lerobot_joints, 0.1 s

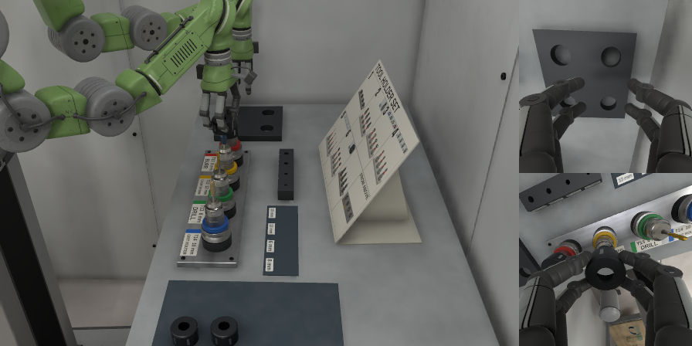R joints -43 12 52 54 71 -160 -134, 442 137 203, 0 0 -100, -37 -93 0, 30, tips 19 -23 146, 18 23 146, -18 23 146, -18 -23 146. L joints 39 13 58 26 139 121 7, 483 523 119, -1 0 -100, 5 100 0, 51, tips 18 34 147, 18 -34 147, -18 -34 147, -18 34 146. Torso joints 818. Base. Camera 532 -1004 812, 0 83 -55, 100 -1 -3
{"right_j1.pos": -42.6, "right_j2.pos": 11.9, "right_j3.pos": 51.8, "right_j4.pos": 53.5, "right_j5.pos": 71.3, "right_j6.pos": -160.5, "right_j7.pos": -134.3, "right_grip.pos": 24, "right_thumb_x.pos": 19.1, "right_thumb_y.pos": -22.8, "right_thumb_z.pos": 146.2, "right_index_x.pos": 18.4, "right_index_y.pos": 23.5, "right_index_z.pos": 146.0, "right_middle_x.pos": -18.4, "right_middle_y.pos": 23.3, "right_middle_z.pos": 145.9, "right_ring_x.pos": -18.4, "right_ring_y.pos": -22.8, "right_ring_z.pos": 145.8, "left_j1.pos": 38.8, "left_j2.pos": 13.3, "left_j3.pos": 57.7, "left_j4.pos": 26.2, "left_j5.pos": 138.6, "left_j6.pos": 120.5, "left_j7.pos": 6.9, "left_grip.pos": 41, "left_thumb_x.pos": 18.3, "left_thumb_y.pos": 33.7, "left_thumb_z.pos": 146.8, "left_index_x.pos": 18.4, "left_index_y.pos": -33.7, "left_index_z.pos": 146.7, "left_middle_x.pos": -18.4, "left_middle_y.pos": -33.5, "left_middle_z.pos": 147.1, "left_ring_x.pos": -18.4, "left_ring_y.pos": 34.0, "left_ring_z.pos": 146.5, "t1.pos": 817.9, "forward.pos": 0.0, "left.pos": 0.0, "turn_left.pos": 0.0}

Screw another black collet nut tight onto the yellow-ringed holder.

{"right_j1.pos": -42.8, "right_j2.pos": 12.2, "right_j3.pos": 45.7, "right_j4.pos": 56.8, "right_j5.pos": 64.5, "right_j6.pos": -152.9, "right_j7.pos": -146.4, "right_grip.pos": 12, "right_thumb_x.pos": 18.1, "right_thumb_y.pos": -5.9, "right_thumb_z.pos": 140.1, "right_index_x.pos": 20.4, "right_index_y.pos": 0.5, "right_index_z.pos": 137.0, "right_middle_x.pos": -16.4, "right_middle_y.pos": 0.3, "right_middle_z.pos": 136.9, "right_ring_x.pos": -16.4, "right_ring_y.pos": 0.2, "right_ring_z.pos": 136.8, "left_j1.pos": 38.8, "left_j2.pos": 13.2, "left_j3.pos": 59.1, "left_j4.pos": 24.8, "left_j5.pos": 138.7, "left_j6.pos": 120.3, "left_j7.pos": 7.0, "left_grip.pos": 41, "left_thumb_x.pos": 18.3, "left_thumb_y.pos": 33.7, "left_thumb_z.pos": 146.8, "left_index_x.pos": 18.4, "left_index_y.pos": -33.8, "left_index_z.pos": 146.6, "left_middle_x.pos": -18.4, "left_middle_y.pos": -33.8, "left_middle_z.pos": 147.1, "left_ring_x.pos": -18.4, "left_ring_y.pos": 34.1, "left_ring_z.pos": 146.8, "t1.pos": 815.0, "forward.pos": 0.1, "left.pos": -0.1, "turn_left.pos": 0.0}
